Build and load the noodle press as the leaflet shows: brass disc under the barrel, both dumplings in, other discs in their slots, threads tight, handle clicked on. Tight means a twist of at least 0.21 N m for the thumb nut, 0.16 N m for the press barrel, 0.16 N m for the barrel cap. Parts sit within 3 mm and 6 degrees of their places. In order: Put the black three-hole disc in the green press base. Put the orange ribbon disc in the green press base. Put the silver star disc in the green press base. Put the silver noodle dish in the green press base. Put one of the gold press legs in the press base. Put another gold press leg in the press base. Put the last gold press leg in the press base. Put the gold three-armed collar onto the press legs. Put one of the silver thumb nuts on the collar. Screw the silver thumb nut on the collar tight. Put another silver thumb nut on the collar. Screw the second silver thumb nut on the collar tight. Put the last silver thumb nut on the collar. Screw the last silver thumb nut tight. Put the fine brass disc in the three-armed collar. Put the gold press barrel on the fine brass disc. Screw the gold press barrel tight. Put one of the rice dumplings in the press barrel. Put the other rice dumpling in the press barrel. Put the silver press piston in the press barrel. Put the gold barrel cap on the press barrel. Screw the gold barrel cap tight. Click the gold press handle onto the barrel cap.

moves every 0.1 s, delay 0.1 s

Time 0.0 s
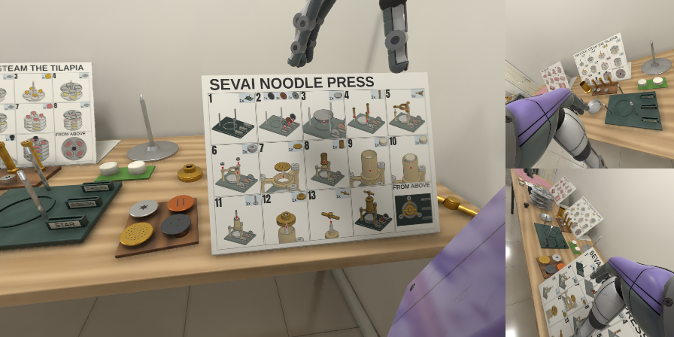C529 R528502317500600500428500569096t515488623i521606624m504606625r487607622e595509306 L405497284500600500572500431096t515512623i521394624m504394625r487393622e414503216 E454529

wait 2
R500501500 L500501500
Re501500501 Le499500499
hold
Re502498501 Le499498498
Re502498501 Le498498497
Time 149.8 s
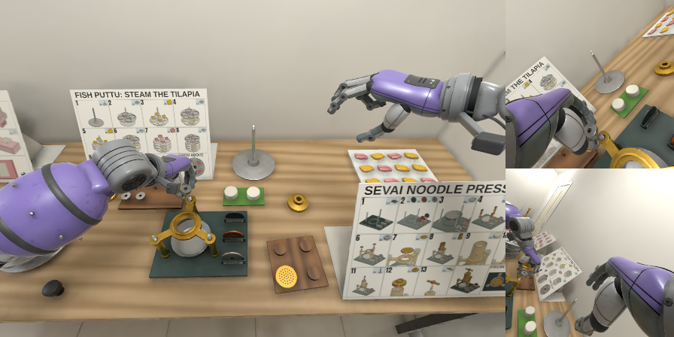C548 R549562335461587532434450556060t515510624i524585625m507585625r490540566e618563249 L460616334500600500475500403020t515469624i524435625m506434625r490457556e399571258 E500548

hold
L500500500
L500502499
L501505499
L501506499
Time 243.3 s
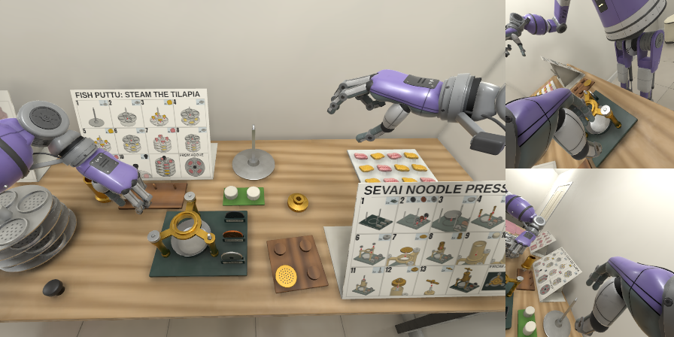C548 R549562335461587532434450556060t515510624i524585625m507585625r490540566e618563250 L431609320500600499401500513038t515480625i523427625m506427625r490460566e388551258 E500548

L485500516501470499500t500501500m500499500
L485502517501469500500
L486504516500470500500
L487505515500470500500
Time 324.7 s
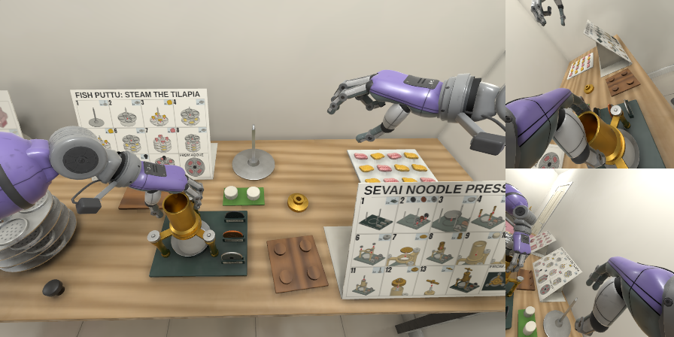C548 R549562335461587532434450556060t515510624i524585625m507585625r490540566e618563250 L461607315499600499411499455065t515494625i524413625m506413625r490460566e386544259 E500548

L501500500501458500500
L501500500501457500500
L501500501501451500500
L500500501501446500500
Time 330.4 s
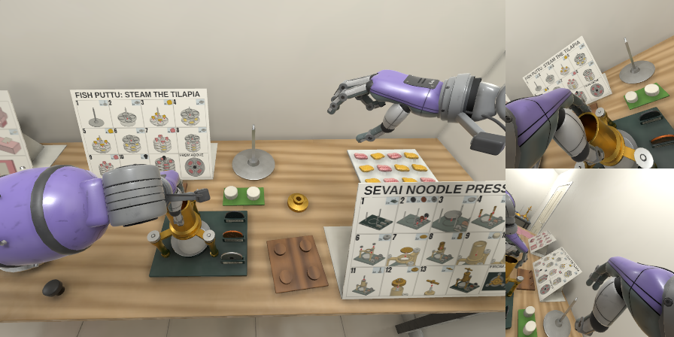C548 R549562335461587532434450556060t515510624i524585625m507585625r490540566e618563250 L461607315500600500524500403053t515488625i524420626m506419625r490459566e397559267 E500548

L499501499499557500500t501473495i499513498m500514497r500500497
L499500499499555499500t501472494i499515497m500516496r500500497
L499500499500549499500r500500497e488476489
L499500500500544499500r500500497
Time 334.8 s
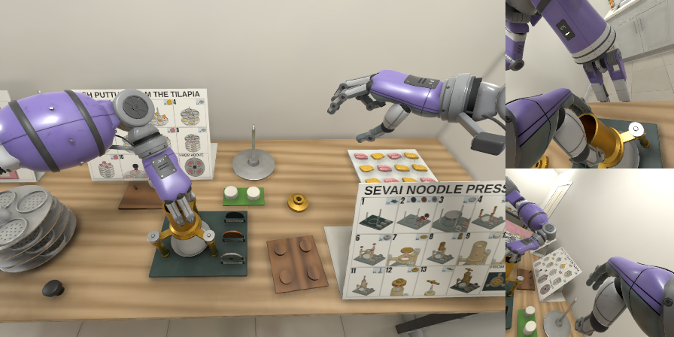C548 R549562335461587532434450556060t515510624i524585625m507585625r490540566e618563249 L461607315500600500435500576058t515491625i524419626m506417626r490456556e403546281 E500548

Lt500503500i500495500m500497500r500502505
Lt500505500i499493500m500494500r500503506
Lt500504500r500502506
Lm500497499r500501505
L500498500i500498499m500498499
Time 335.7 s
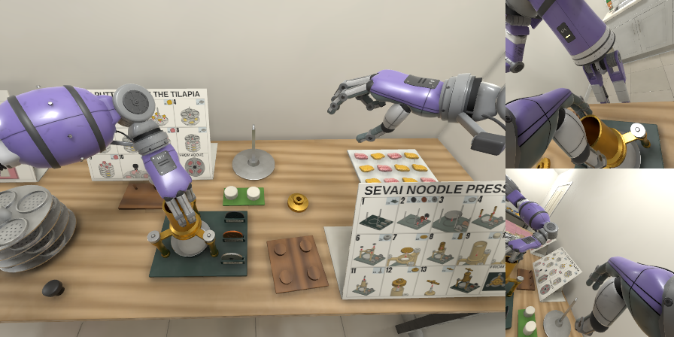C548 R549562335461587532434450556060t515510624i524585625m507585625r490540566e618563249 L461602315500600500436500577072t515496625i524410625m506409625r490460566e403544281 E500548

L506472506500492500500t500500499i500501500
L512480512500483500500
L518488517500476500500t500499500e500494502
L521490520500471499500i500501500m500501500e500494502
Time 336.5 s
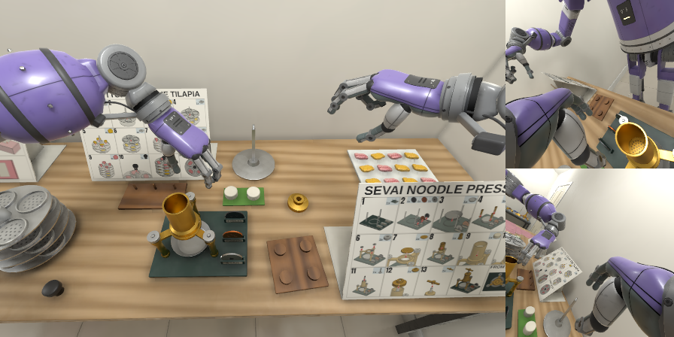C548 R549562335461587532434450556060t515510624i524585625m507585625r490540566e618563249 L473589326500600499406500533069t515495624i524411625m506411625r490460566e403539283 E500548

L522507520501470499500i500501500m500501500
L522511519501469499500t500498500e504499503
L518513515500470500500t500499500i500501500m500501500
L516513513501469500500t500499500
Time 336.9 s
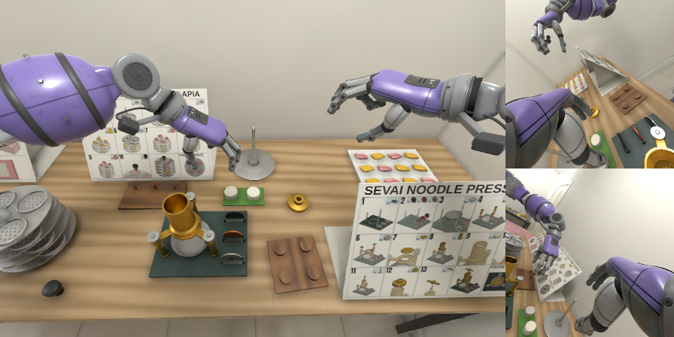C548 R549562335461587532434450556060t515510624i524585625m507585625r490540566e618563249 L483592336500600500401500484066t516493624i524412625m506412625r490460566e405539285 E500548

L514515512501469500500i500501500m500501500
L513516512501470499500i500501500m500501500
L514519512501470500500m500501500
L514521511501470500500i500501500m500501500
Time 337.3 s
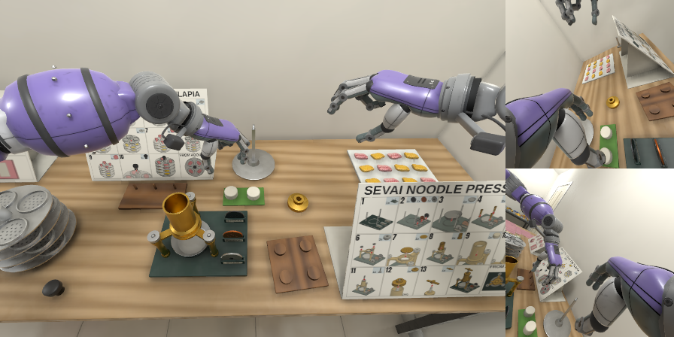C548 R549562335461587532434450556060t515510624i524585625m507585625r490540566e618563250 L488597340500600500415500448065t516493624i524413625m506413625r490460566e407540286 E500548

L514523512501469500500
L513525512500469500500t500498500
L513525512500470500500t499499500i500501500m500501500
L513527512501469500500t500498500e530522510
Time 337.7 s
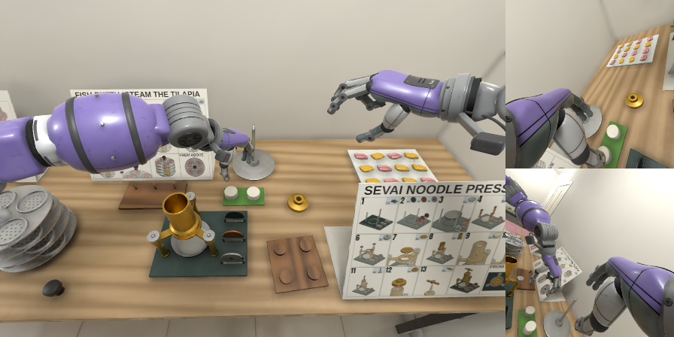C548 R549562335461587532434450556060t515510624i524585625m507585625r490540566e618563250 L493606345501600499445500416064t516492624i524414625m506414625r490460566e414547290 E500548

L513527512501469501500t500500501m500501500
L514526512501470501500i500501500m500501500
L514527512500469501500
L513527512500470501500
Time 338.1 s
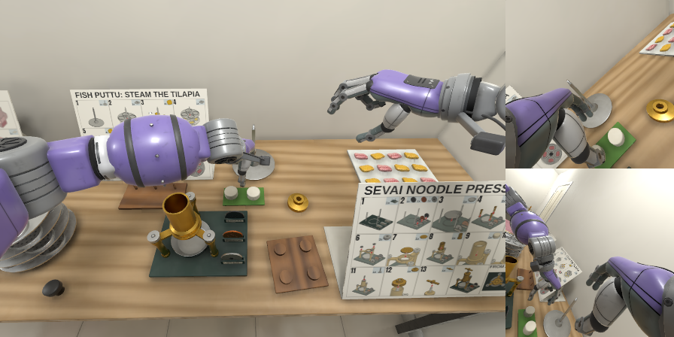C548 R549562335462587532434450556060t515510624i524585625m507585625r490540566e618563250 L499617350501600500486500401062t515492625i524415625m506415625r490460566e427556293 E500548

L511523510501475501500t500494500i500503500m500503500r500500499
L509518507501480501500t500500499i500501500m500501500r499500500
L505510503t500496500i500503500m500503500r500500499
L502503501500496500500t500502500i500499500m500499500r500500501
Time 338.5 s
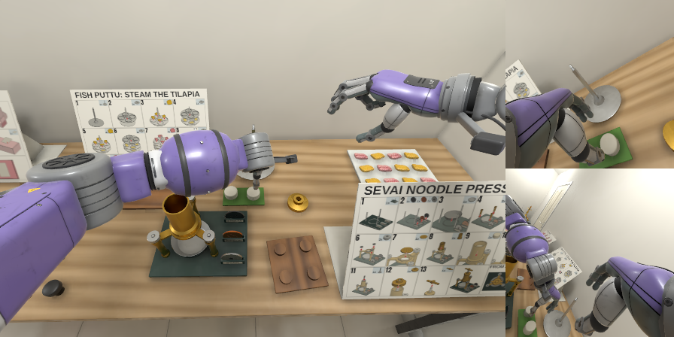C548 R549562335461587532434450556060t515510624i524585625m507585625r490540566e618563250 L504627355501600500525500403058t515489625i523417625m506417625r490460566e445564295 E500548

hold
hold
L499510500e501501500
L498519499500500501500e504504499
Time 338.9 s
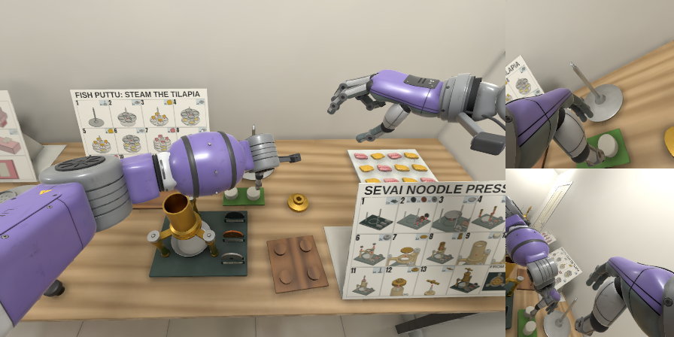C548 R549562335461587532434450556060t515510624i524585625m507585625r490540566e618563250 L504627355501600500527500404059t515490625i524416625m506416625r490460566e445564295 E500548

L498527499
L498529499501500501500
L498527500
L499524500
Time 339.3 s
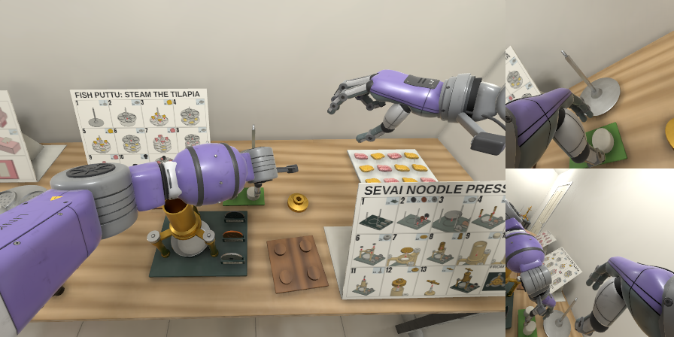C548 R549562335461587532434450556060t515510624i524585625m507585625r490540566e618563249 L503638355499600500527500404059t515490625i524416625m506416625r490460567e448569292 E500548

L500519500
L500516500
L500509500
hold
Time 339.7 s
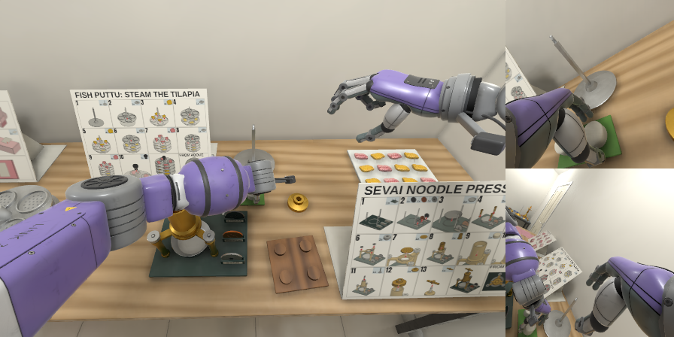C548 R549562335461587532434450556060t515510624i524585625m507585625r490540566e618563250 L503646355499600500527501404059t515490625i524416625m506416625r490460567e451572291 E500548

hold
hold
Lt500496500i500505500m500505500
hold
Li500505500m500505500
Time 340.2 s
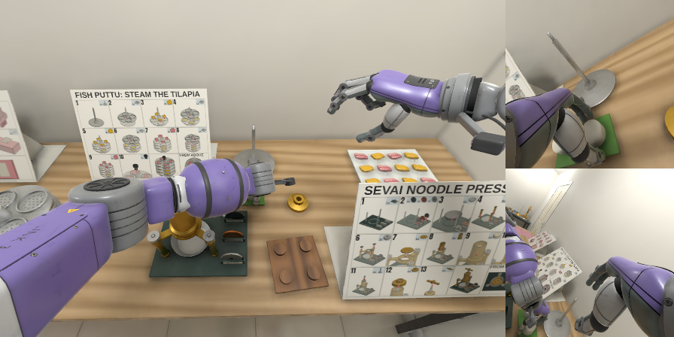C548 R549562335461587532434450556060t515510624i524585625m507585625r490540566e618563249 L503646355499600501527501404055t515489625i524419625m506418625r490460567e451572291 E500548

Lt500496500i500505500m500505500
Lt500496500i500505500m500505500
Lt500496500i500505500m500505500
Lt500496500i500505500m500505500
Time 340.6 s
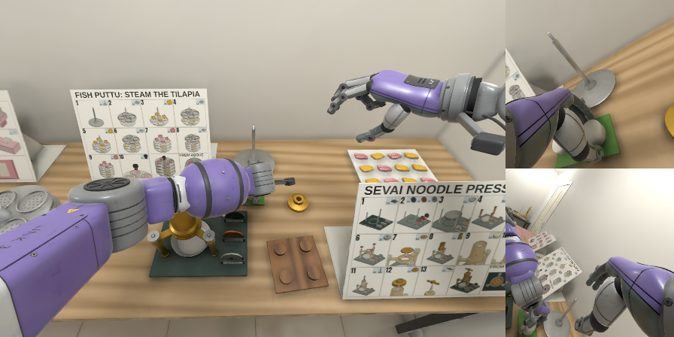C548 R549562335461587532434450556060t515510624i524585625m507585625r490540566e618563249 L503646355499600501527501404044t515484625i523425625m506425625r490460567e451572291 E500548

Lt500495500i500505500m500505500
Lt500495500i500505500m500505500
Lt500500499i500499500m500505500
Lt500495499i500502499m500501499r500500499
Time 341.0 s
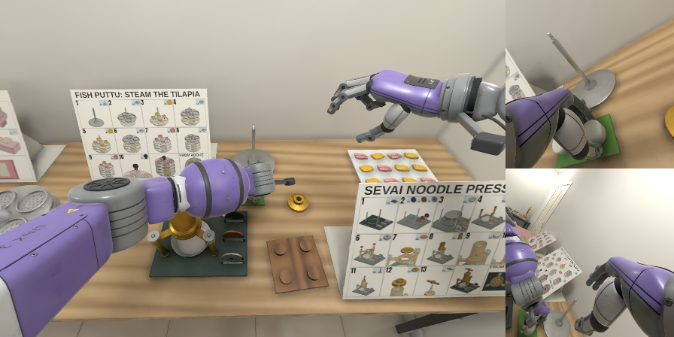C548 R549562335461587532434450556060t515510624i524585625m507585625r490540566e618563249 L503646355499600501527501404037t515481625i524429626m506429625r490460567e451572291 E500548

Lt500490498i500504499m500502499r500500497
Lt500491499i500503500m500501499
Lt500493499m500503499r500500497
Li499504499r500500497
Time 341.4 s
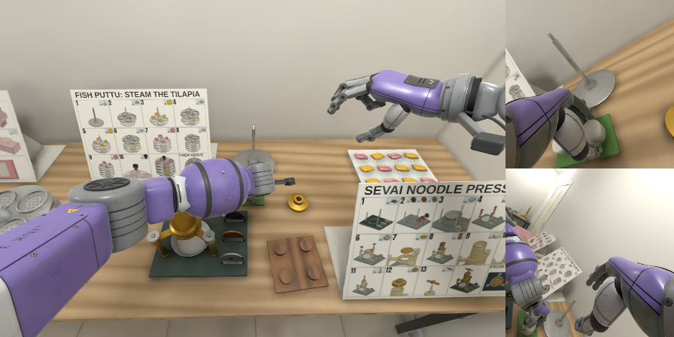C548 R549562335461587532434450556060t515510624i524585625m507585625r490540566e618563249 L503646355499600501527501404036t515480624i524429626m506429625r490460564e451572291 E500548

Lr500500497
hold
Lr500499498
hold
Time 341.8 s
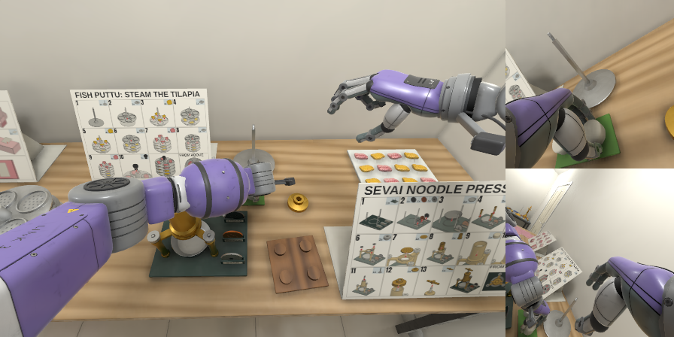C548 R549562335461587532434450556060t515510624i524585625m507585625r490540566e618563249 L503646355499600501527501404036t515480624i524429625m506429625r490459560e451572291 E500548

hold
Lt501493499r500499498
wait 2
L500490500t501492499
L500479499500501500500
L496468497500506500500m500504499r500499499e478484508
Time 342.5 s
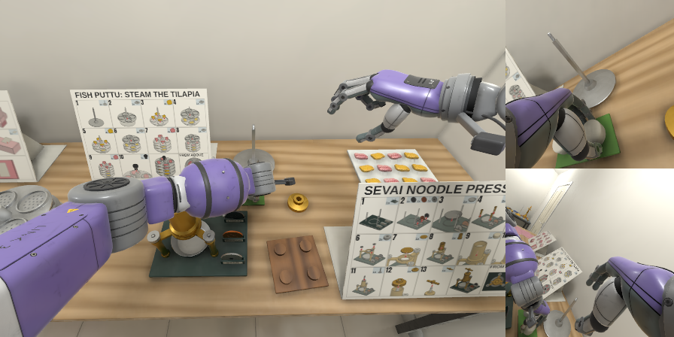C548 R549562335461587532434450556060t515510624i524585625m507585625r490540566e618563249 L503645355499600501527501404036t515480624i524429625m506430625r490458558e450571291 E500548

L492464493499513500500i500505499e466479507
L486460489499520500500t500491499e455476504
L483458486499526500500e450474499
L482458484499529500500r500500499e449471495
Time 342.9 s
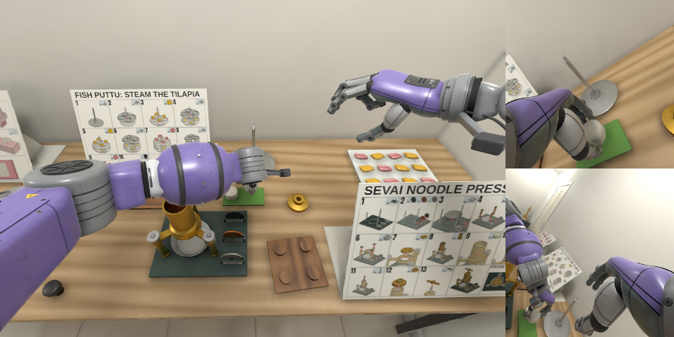C548 R549562335461586532434450556060t515510624i524585625m507585625r490540566e618563249 L499628351499600501505501400036t516480624i524429625m506430625r490457557e432561293 E500548

L482458483499530500500e452469492
L482460483499529500500e456468490
L482461484499529499500e460468487
L482463484499529499500e464468485
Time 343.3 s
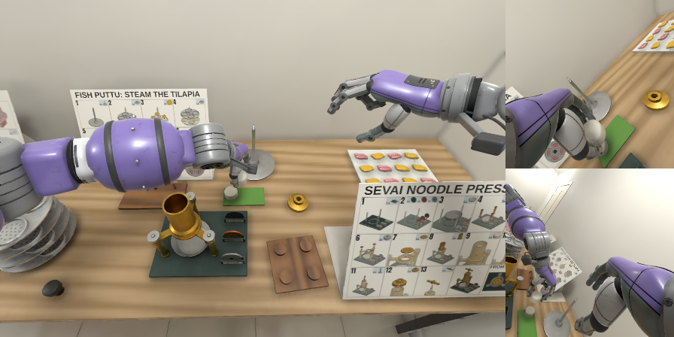C548 R549562335461586532434450556060t515510624i524585625m507585625r490540566e618563249 L493613345499600501469500405036t515480625i524429625m506430625r490457556e417551290 E500548

L482465484499529500500
L482470483499530500500
L481473483499530500500
L477477480499529499500
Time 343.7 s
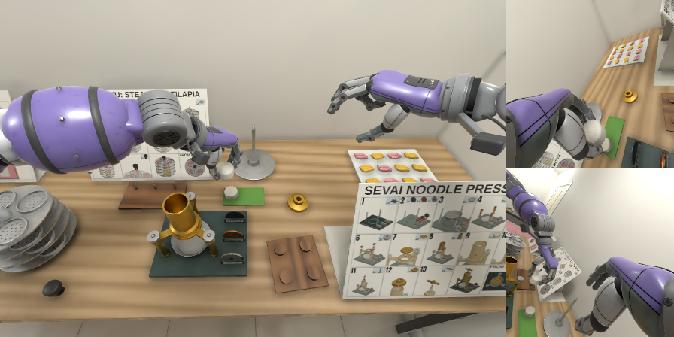C548 R549562335461587532434450556060t515510624i524585625m507585625r490540566e618563250 L484598337499600500429500430036t515480625i524429625m506430625r490457556e402537282 E500548

L473480476499529499500
L468489472499529499500
L466498471499529500500
L467506472499528500500
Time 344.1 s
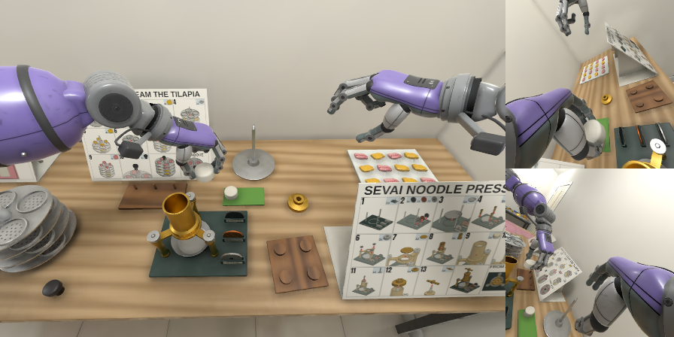C548 R549562335461586532434450556060t515510624i524585625m507585625r490540566e618563250 L472591327500600500407500464036t515480625i524429625m506430625r490457556e392535272 E500548

L471508475499525500500
L477508480499519500500
L484506486500513500500
L492503493500507500500
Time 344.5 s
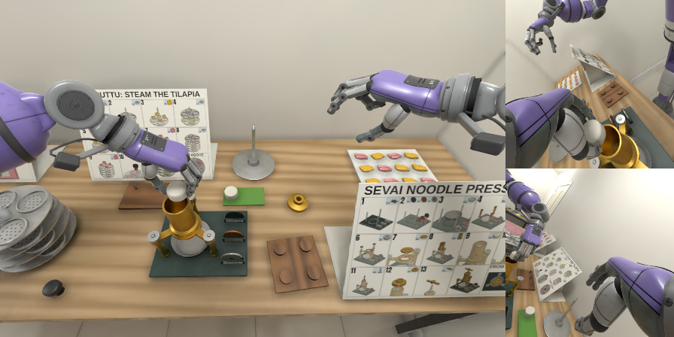C548 R549562335461587532434450556060t515510624i524585625m507585625r490540566e618563249 L463594318500600500400500493036t515480625i524429625m506430625r490457556e389536266 E500548

L497501497t502491498i499505499
L500500500
L500500500499500500500
hold
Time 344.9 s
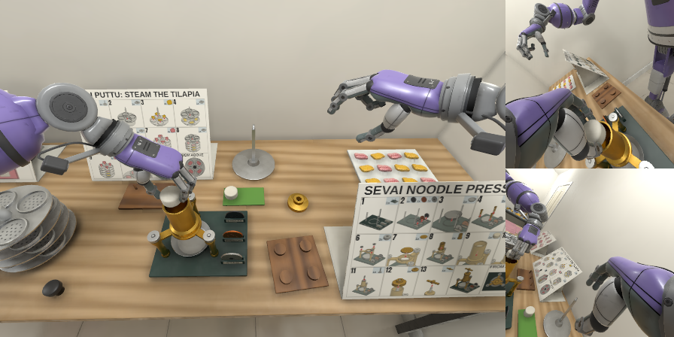C548 R549562335461587532434450556060t515510624i524585625m507585625r490540566e618563249 L461594316500600500400500499036t516480624i524429625m506430625r490457556e388536264 E500548

hold
L501504500
L502508499
L502510499t500491499
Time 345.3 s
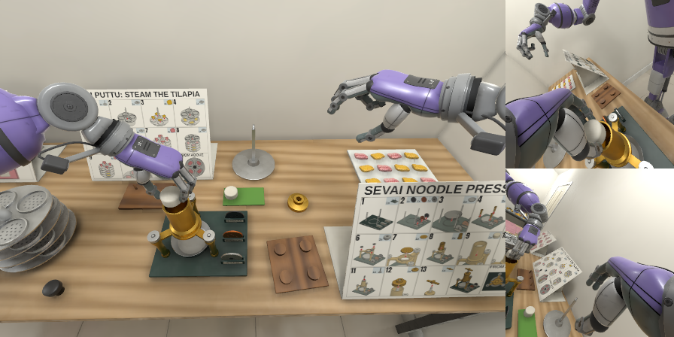C548 R549562335461587532434450556060t515510624i524585625m507585625r490540566e618563250 L461596316500600500400500500036t517480624i524429625m506430625r490457556e388537265 E500548

L501508499
L501505499
Lt500493499i499504499m500503499
L500500500t500498500i500501500m500501500
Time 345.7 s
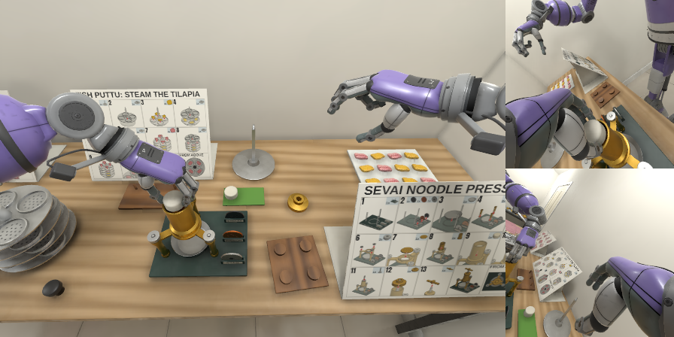C548 R549562335461587532434450556060t515510624i524585625m507585625r490540566e618563250 L461598315500600500400500500036t516480624i524429625m506430625r490457556e389538265 E500548

Lt500501500i500499500m500499500
Lt500501500i500499500
Lt500502500i500498500m500498500
Lt500502500i500497500m500497500
Lt500505500i500494500m500493500r500501502
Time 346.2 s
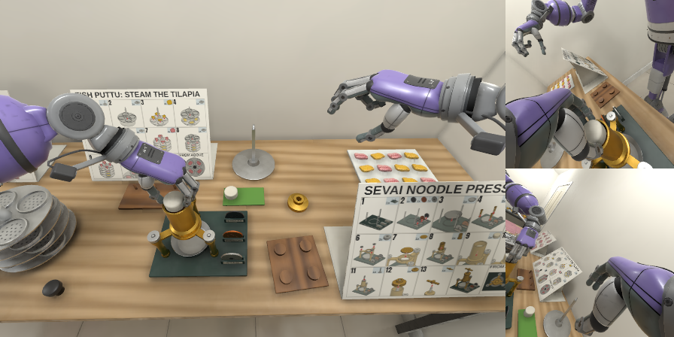C548 R549562335461587532434450556060t515510624i524585625m507585625r490540566e618563250 L461598316500600500400500500039t516482625i524427625m506428625r490457556e389538265 E500548

Li500494500m500493500r500501505
Lt499503500m500495500r500503506
Lt499501500i500498500r500502506
Lm500499500r500501505
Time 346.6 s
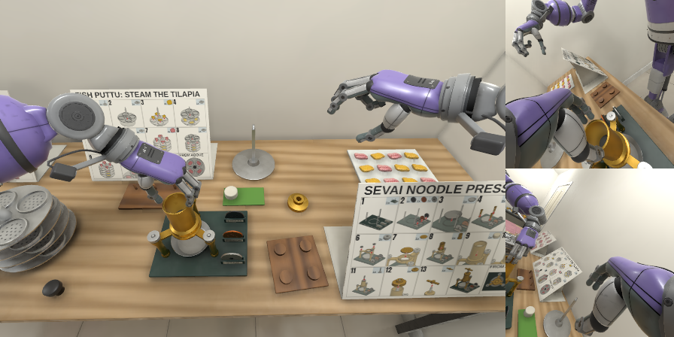C548 R549562335461587532434450556060t515510624i524585625m507585625r490540566e618563250 L461598316500600500400500500051t516487625i524421625m506421625r490459560e389538265 E500548

hold
hold
R490498503499501499500 L499490500r500500501
R479495507498502498500 L497479501500499500500e497489497
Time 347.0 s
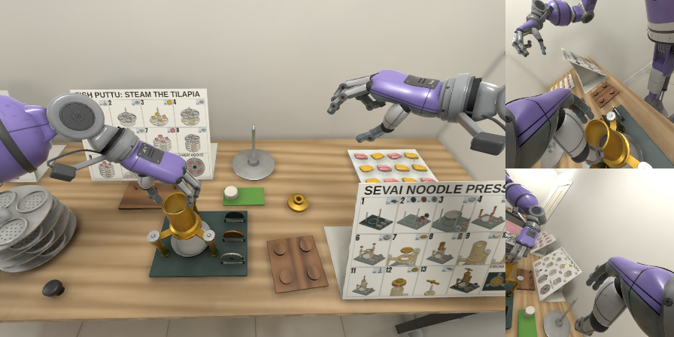C548 R549562335461587532434450556060t515510624i524585625m507585625r490540566e618563250 L461598316500600500400500499052t515487625i524420625m506420625r490460565e389538265 E500548

R468492511497503497500 L486474505501494500500
R460491514496504496500 L474476510500489500500
R454493515496504495500 L463474515500484500500
R453498516496504495500 L458472518500481500500
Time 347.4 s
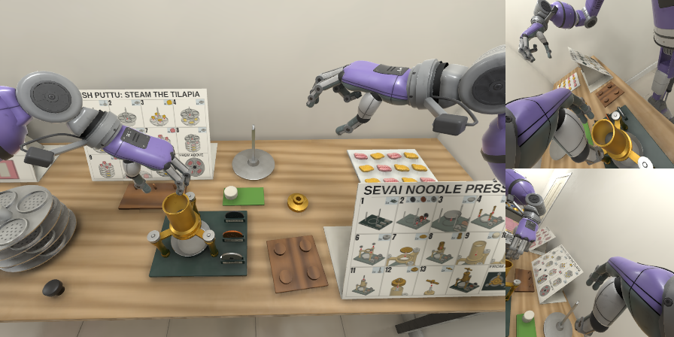C548 R534560340467590529434456561060t515510624i524585625m507585625r490540566e608564268 L454588318500600500401500489052t515487625i524420625m506420625r490460566e385533259 E500548

R455512515496505495500 L455471518500481500500
R457525513496505495500 L454471518500481500500
R461536512494506494500 L453469519500480500500
R466541511493506494500 L455470518500480500500
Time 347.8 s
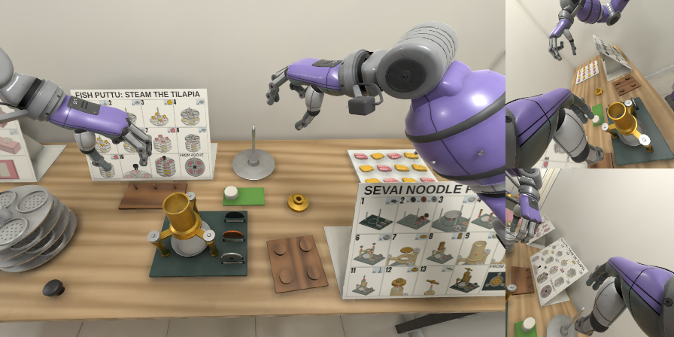C548 R516566345476594524435466568060t515510624i524585625m507585625r490540566e593568280 L435576326500600500408500462052t515487625i524420625m506420625r490460566e382529252 E500548

R470546510493506494500 L457472517500482501500
R472548509493506495500 L462477515500484501500
R475549509494505496500 L472482512500488500500
R477550509494505496500 L481487508500491500500
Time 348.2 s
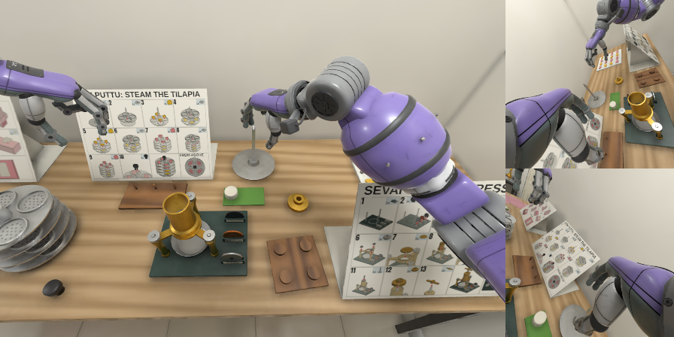C548 R505583349485597517439477576060t515510624i524585625m507585625r490540566e583572283 L419565332500600500419500442052t515487625i524420625m506420625r490460566e381528250 E500548

R478550508495505495500 L490493504
R478550508495505495500
R479549507495505496500
R480549507495504496500
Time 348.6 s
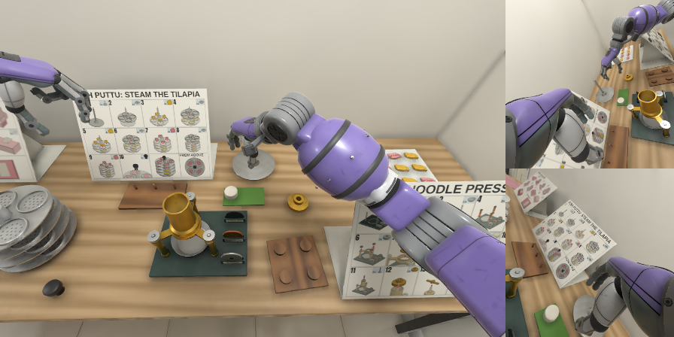C548 R496603352493599509443488582060t515510624i524585625m507585625r490540566e571578284 L414562334500600500424500435052t515487625i524420625m506420625r490460566e381527249 E500548

R481547507495504496500
R483541506496504497500
R487531504497503498500
R491522503498502498500
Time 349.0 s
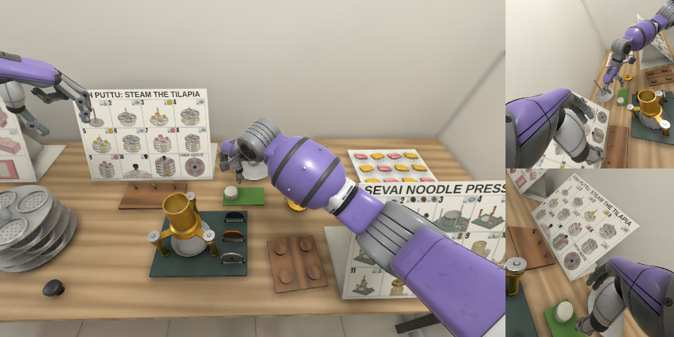C548 R488622355499600502448497585060t515510624i524585625m507585625r490540566e558580285 L414562334500600500424500435052t515487625i524420625m506420625r490460566e381527249 E500548

R496512502499501499500
hold
hold
hold
